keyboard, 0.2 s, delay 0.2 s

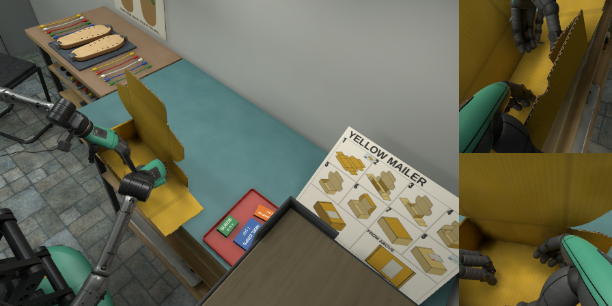R -200 775 556, -53 73 43, 73 14 67, 70, tips 15 5 124, 21 91 125, 4 91 125, -12 91 122, -28 91 108. L -321 804 609, -10 99 -1, -98 -10 -16, 89, tips 14 5 124, 21 -99 125, 4 -98 125, -13 -99 122, -28 -99 105. Base. Camera 826, 7 76 64, 100 -10 0

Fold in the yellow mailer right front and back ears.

R> d37 r3 s29 i2 l1 z2 L> z5
